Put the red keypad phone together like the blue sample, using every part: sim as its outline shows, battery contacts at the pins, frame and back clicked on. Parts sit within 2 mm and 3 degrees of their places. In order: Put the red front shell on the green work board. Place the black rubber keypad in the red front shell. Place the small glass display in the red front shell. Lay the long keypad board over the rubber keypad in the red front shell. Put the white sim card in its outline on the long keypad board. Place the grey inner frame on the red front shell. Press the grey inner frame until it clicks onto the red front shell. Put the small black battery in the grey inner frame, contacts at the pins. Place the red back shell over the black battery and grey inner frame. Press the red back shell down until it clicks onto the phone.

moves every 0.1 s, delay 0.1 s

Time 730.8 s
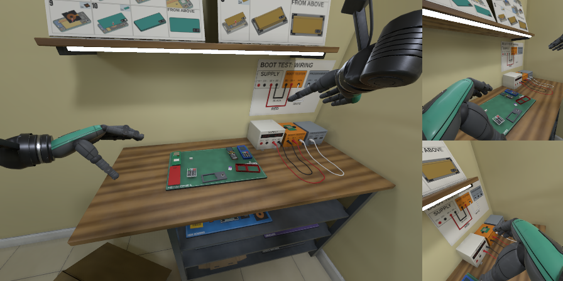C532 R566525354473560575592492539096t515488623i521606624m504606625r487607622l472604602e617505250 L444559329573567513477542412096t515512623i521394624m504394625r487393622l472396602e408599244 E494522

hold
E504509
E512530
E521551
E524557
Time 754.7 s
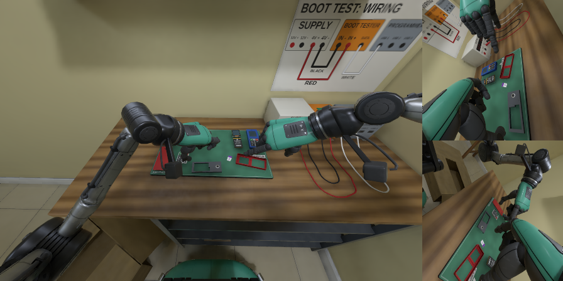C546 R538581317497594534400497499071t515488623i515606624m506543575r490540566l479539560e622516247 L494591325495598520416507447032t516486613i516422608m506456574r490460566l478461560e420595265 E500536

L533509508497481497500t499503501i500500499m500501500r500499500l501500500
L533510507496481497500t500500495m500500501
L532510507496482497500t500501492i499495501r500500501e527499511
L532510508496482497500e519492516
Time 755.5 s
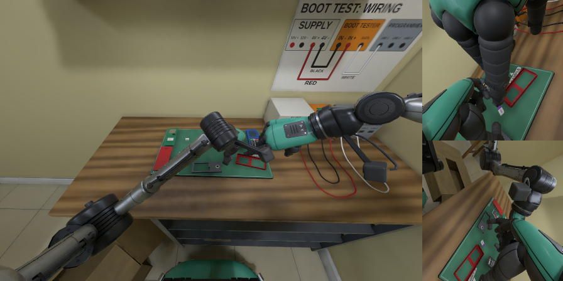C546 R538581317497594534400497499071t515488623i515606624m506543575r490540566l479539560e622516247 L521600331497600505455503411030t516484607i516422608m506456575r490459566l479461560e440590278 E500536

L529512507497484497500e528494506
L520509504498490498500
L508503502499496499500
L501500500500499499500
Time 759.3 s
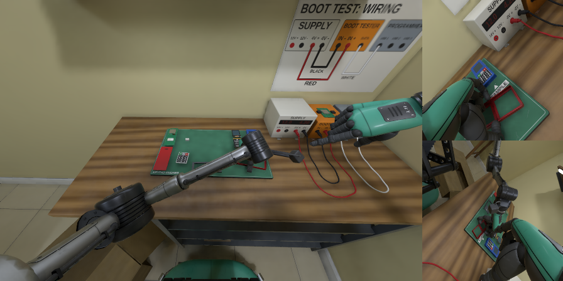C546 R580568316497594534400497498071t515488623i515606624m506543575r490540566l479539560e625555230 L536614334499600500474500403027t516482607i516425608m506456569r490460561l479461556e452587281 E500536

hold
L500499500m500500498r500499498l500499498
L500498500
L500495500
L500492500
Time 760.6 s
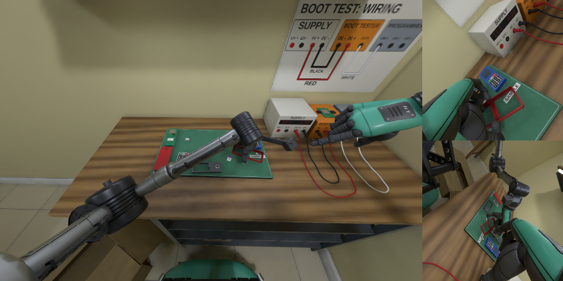C546 R580569316497594534400497498071t515488623i515606624m506543575r490540566l479539560e625555230 L530604338499600501457500410027t517482607i516425608m506456567r490459559l478460553e445583284 E500536

L483496510500520500500
L483496511500520500500
L483498511499519500500
L482498511499519500500
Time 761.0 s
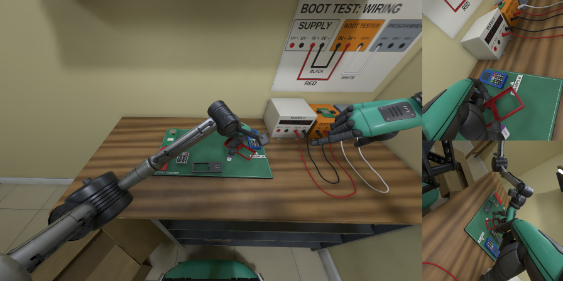C546 R580568316497594534400497498071t515488623i515606624m506543575r490540566l479539560e625555230 L523602342499600501433500426027t517482607i516425608m506456567r490459559l478460553e436581285 E500536

L482499511500520499500
L482499510500520499500
L482500511500519500500
L483501511500519500500
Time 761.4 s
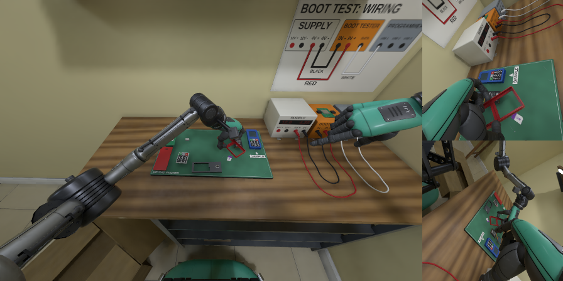C546 R580568316497594534400497498071t515488623i515606624m506543575r490540566l479539560e625555230 L515602347499600501415500447027t517482607i516425608m506456567r490459559l478460553e430579286 E500536

L483502510500520500500
L482502510500520500500
L483503511500520500500
L483505511499520500500
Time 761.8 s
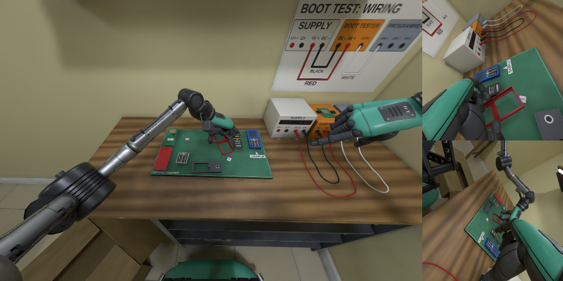C546 R580568316497594534400497498071t515488623i515606624m506543575r490540566l479539560e625555230 L508603351499600501404500473027t517482607i516425608m506456567r490459559l478460553e429576288 E500536

L484506510499520500500
L485509509500519500500
L487511508501516500500
L489515506500510500500
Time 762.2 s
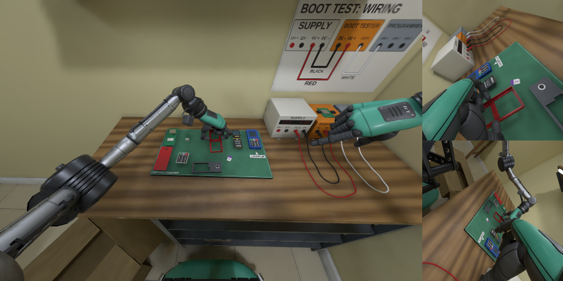C546 R580569316497594534400497498071t515488623i515606624m506543575r490540566l479539560e625555230 L502607355500600501400500500027t517482607i516425608m506456567r490459559l478460553e431573291 E500536

L493514504500504500500
L497508502500501500500
hold
hold
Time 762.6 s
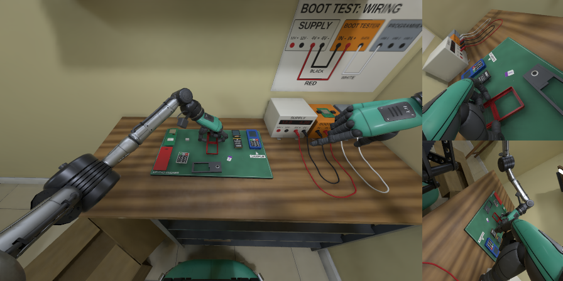C546 R580568316497594534400497498071t515488623i515606624m506543575r490540566l479539560e625555230 L500611356500600501400500504027t517482607i516425608m506456567r490459559l478460553e432573291 E500536

L500503500497500500500
L500507501494500500500
L500507501493500500500
L500505500494500500500
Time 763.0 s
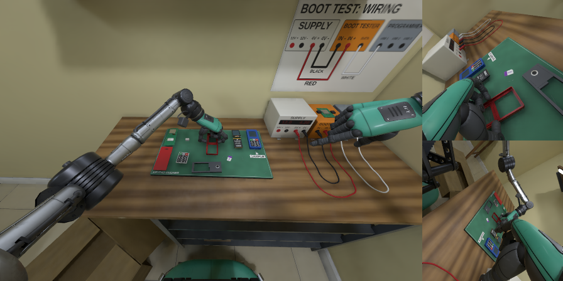C546 R580569316497594534400497498071t515488623i515606624m506543575r490540566l479539560e625555230 L500613356500600494400500504027t517482607i516425608m506456567r490459559l478460553e435572292 E500536

L500504499496500500500
L500503499497500500500
L499501500
hold
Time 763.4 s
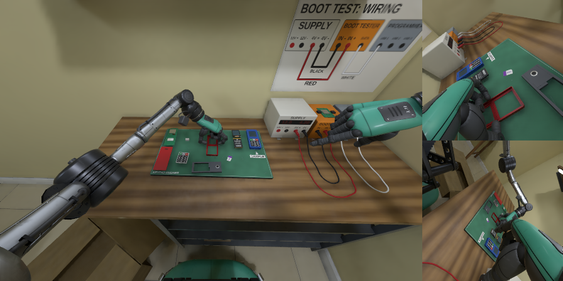C546 R580568316497594534400497498071t515488623i515606624m506543575r490540566l479539560e625555230 L500614356500599489400500504027t517482607i516425608m506456567r490459559l478460553e437571292 E500536

hold
R496489501500500501500t500502501i500498501 L500500500t499498499i501503499
R492479502499500504500t500508501i500492501 Lt499499500i500501500
R489477503497500510500t500512501i500488501 Lt500501500i500499500
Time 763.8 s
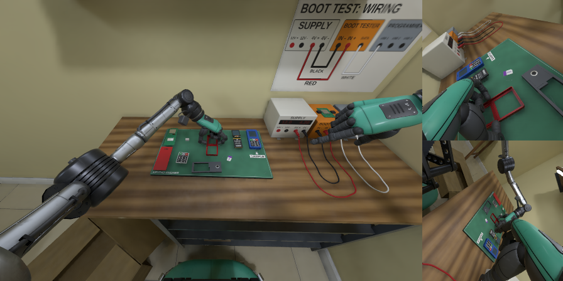C546 R578564317495594533400495498068t515490624i516602625m506543575r490540566l479539560e626552231 L500614356500599489400500504027t516482607i516424608m506456567r490459559l478460553e437571293 E500536

R488481504495499516500t500514501i500489500 Lt500502500
R488484505494499519500i500493498 L500498500i500498500
R487485505494499519500i500492490 L500495500
R486486505494499519500t500500497i500488483 L500492500i500498500m500500502r500500502l500500502
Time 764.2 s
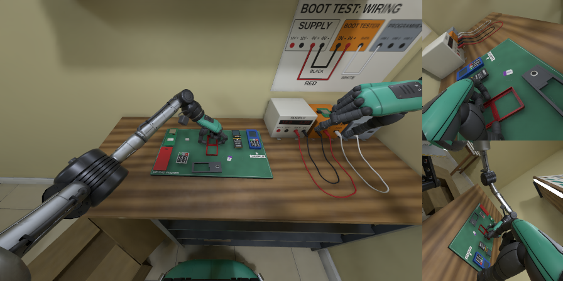C546 R572557318472592525404471499046t515504625i515588623m506543575r490540566l479539560e627547234 L500614356500599489400500504029t516484607i516423608m506456567r490459559l478460553e436571292 E500536

R486486504494499519500t500504493i500490484 L499490499m500500505r500502503l501502503
R485487505494500520500t500510486i500497493 L498489498m500500506r500502503
R485488505495500519500t500511484i500499498e501488503 L495489497r500501503l501501503
R488491504496499515500t500506494i500498499 L493490495501500500500m500500503l500500502
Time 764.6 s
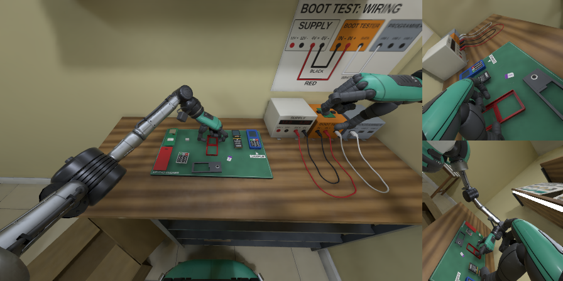C546 R565551320447583517416446502032t516514612i516578609m506543575r490540566l479539560e627543235 L499609355500599489400500504030t516484607i516422608m506456572r491461562l479462557e435570293 E500536

R490494502497499512500t500505503i502491497m500500498r500501498l500500498 L492493494502501500500r500500502e485502497
R492494502497500510500t500501498i500500499m500501500r500501500l500499500 L492494494503501500500r500500502l500500502
R492495503497500510500t500502497i500498499m500500499e499504503 L492495493504501500500
R489493503496500512500t500499495i499504501m500500501r500500501l500500501e497523509 L489494491505501499500
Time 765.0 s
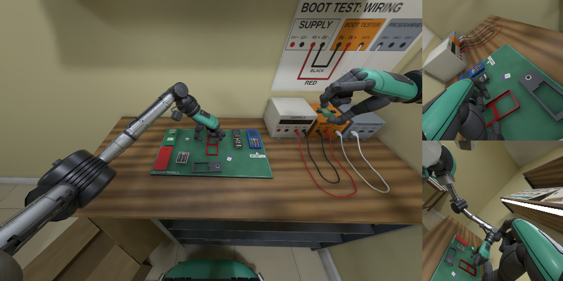C546 R560548321433573512426432504026t516518609i516575607m506544574r490541566l479539559e627539236 L495606353500600495400500505030t516484607i516422608m506456574r491461565l479461559e429571291 E500536

R484490504495499516500t500499497e494541511 L484495488506501499500r500499501
R482490505494499519500e489549514 L481495486507501500500
R482491505494499519500e485551514 L481497485507501500500
R482490505494499519500e481550513 L481497485507501500500
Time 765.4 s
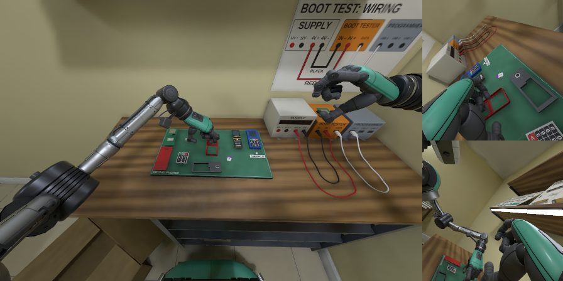C546 R554544322418557507443418509028t516517607i516577608m506543574r490540566l479539560e623558242 L489605348500600504400500506030t516484607i516422608m506456574r491460566l479461559e418575285 E500536

R482490504494499519500e477549512 L481498485507501500500
R482491504494500520500e473548510 L481499486507501499500
R482491505494500520500e469546509 L481501486507501499500
R481492505494500519500e465544509 L481502485507501500500
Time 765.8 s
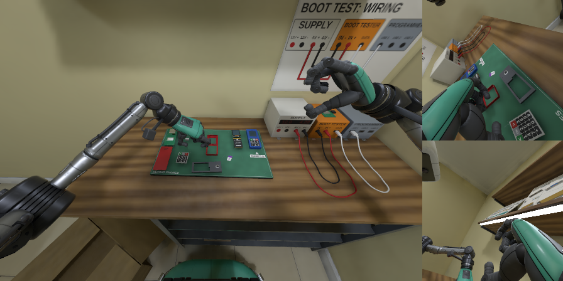C546 R546539324406533502468407517028t516517607i516577608m506543574r490540566l479539560e612578246 L481604343501599515400500507030t516484607i516422608m506456574r491460566l479461559e407577277 E500536

R481491504495499519500e461541508 L481504485507502500500
R481492504494499520500e456539507 L482506486507502500500
R480492504494499519500e453536506 L483509488506501499500
R479491505496500513500e459527507 L487511491504501500500
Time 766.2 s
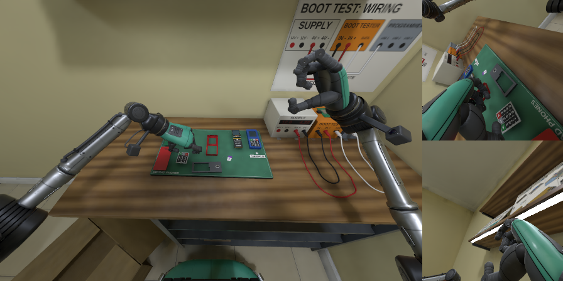C546 R538535326400506498494403525028t516517607i516577608m506543574r490540566l479539560e595594250 L473607337502597525400500509030t516484607i516422608m506456574r491460566l479461559e398578267 E500536

R478489504498500507500e470515510 L493511495
R485491503e483506508 L498506498500500500500
L499503499
R500499500
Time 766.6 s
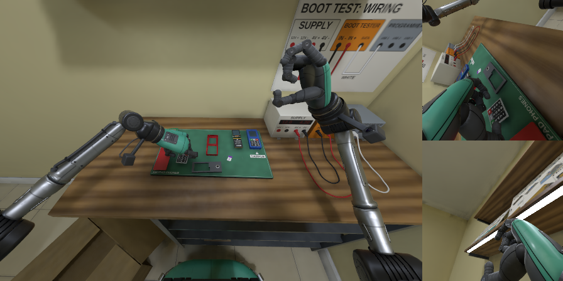C546 R531531327400500498500404527028t516517607i516577608m506543574r490540566l479539560e586598253 L471610336502596526400500510030t516484607i516422608m506456574r491460566l479461559e396578265 E500536

L500500500
hold
L500504500
L500510500
L500511500501500499500
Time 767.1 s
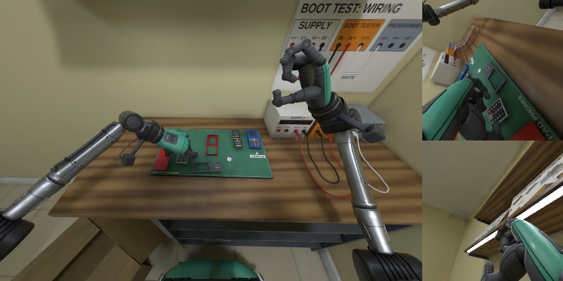C546 R531531327400500498500404527028t516517607i516577608m506543574r490540566l479539560e586598253 L471611336502596526400499510030t516484607i516422608m506456574r491460566l479461559e396579264 E500536

L500508501
L499504500
hold
hold
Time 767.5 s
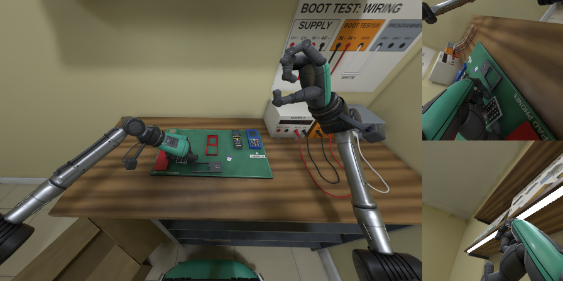C546 R531531327400500498500404527028t516517607i516577608m506543574r490540566l479539560e586598253 L471614336503596527400500510030t516484607i516422608m506456574r491460566l479461559e396580263 E500536

hold
Lt500496500i500504500
Lt500495500i500505500
Li500505500
Lt501496500i501505500
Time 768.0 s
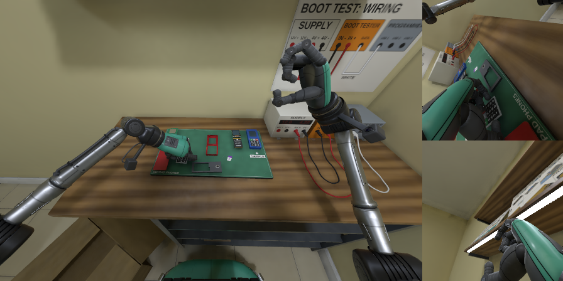C546 R531531327400500498500404527028t516517607i516577608m506543574r490540566l479539560e586598253 L471614336503596527400500510024t516480607i516426608m506456574r491460566l479461559e396580263 E500536

Lt500499500i500501500
Lt500500499i500502499m500500499r499500499l500499499
L500500500m500500497r499500497l500499498
Lt500499499i500503499l500500498
Lt500498500m500500497r500500497l500500497
Lm500500497r500499498
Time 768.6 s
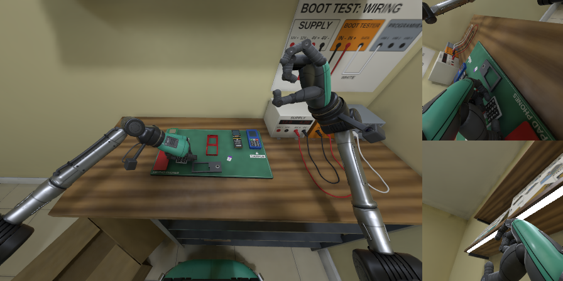C546 R531531327400500498500404527028t516517607i516577608m506543574r490540566l479539560e586598253 L471614336503596527400500510023t516480606i517428607m506456571r490460563l479461557e396580263 E500536

Lt500498500r500499498l500499498
R499500500 Li500503500
R497500500 L500498500
R495500500 L500496500
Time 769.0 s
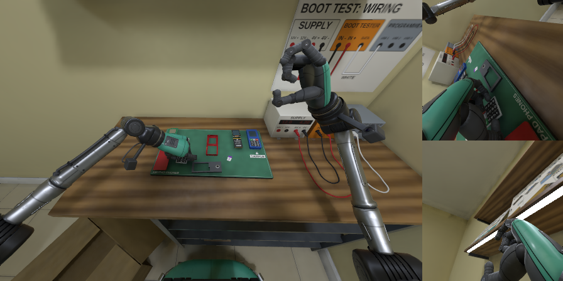C546 R531531327400500498500404527028t516517607i516577608m506543574r490540566l479539560e586598253 L471614336503596527400500510022t516480607i517428608m506456569r490459561l478460555e396580263 E500536

R492499499 L500493500t500497499
R491499499 L500488499
R490500499 L500480499499500498500
R491500500 L501473498498500494500
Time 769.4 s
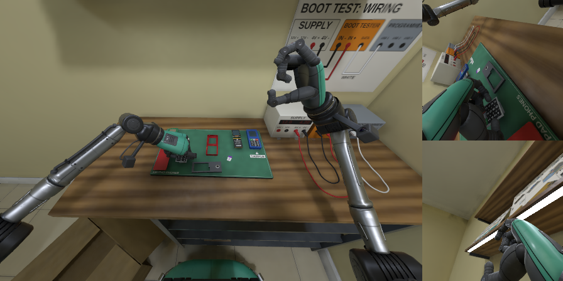C546 R527531327400500498500404527028t516517607i516577608m506543574r490540566l479539560e585598253 L471609336504596527400501510021t516479606i517429608m506456569r490459561l478460555e396578264 E500536

R491500500 L503468498497499489500
R491499500 L504466496496498484500
R490500499 L505466496495498482500
R490500499 L505466495495499481500
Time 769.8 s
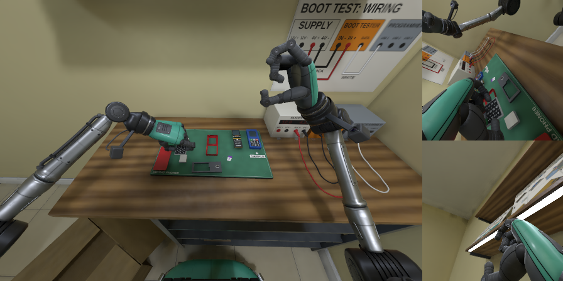C546 R524531327400500498500404527028t516517607i516577608m506543574r490540566l479539560e583599254 L473595335523595522403522507021t516478606i517429608m506456569r490459561l478460555e395578263 E500536

R491500500 L506467495495499481500
R491499500 L507468495495499481500
R491499499 L508469495495498482500
R491499499 L508468494495498482500
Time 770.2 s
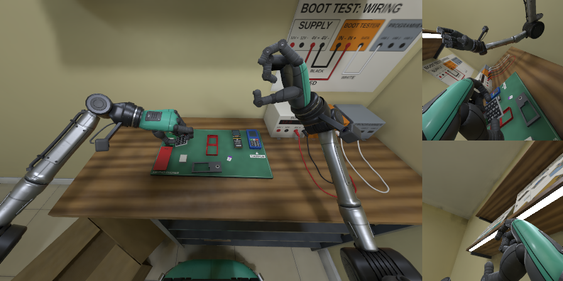C546 R520531327400500498500404527028t516517607i516577608m506543574r490540566l479539560e582599254 L477581332547587517412547503021t516478606i517429608m506456569r490459561l478460555e395580261 E500536

R491500500 L509468494495499481500
R490500500 L510469494495499481500
R490500500 L510470494495499482500
R491499499e500499502 L510470493495498482500
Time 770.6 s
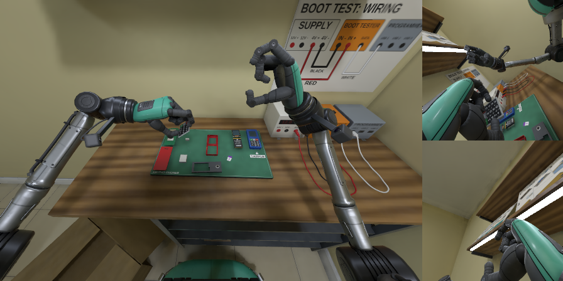C546 R515531327400500498500404527028t516517607i516577608m506543574r490540566l479539560e580600255 L482566330570570512429571496021t516478606i517429608m506456569r490459561l478460555e398585259 E500536

R491499499 L511470493495498481500
R491500499 L512470493495499481500e511512495
R491500500 L512470493495499481500
R491500500 L513471493495498481500
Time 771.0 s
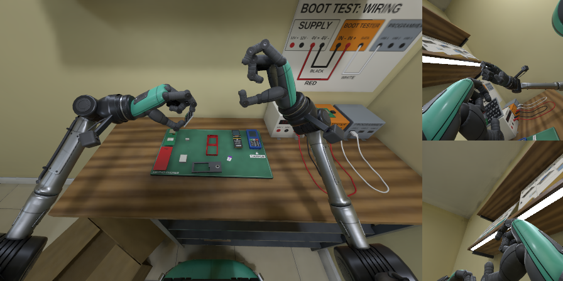C546 R511532327400500498500404527028t516517607i516577608m506543574r490540566l479539560e579600256 L488552327586550510451587489021t516479606i517429608m506456569r490459561l478460555e403590257 E500536

R491500500 L514471493495498481500
R491499500 L515471493495498482500
R491499500 L515472493495499482500t501498500i501503499
R490500500 L517474492496499481500
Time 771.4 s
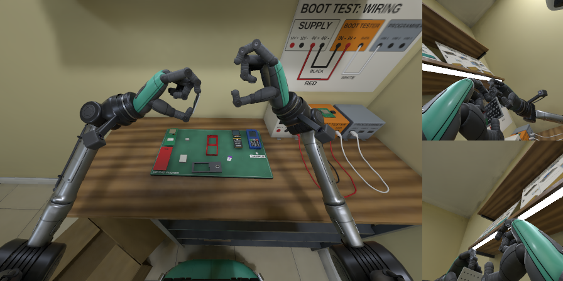C546 R508531327400500498500404527028t516517607i516577608m506543574r490540566l479539560e578600257 L493541324595530509472594482021t516479606i517429608m506456569r490459561l478460555e411596255 E500536

R490500500 L519474493496498481500
R492499500 L520477494495498482500
R494499500 L518485495496499486500
R495500500 L514492497498499491500e517508496
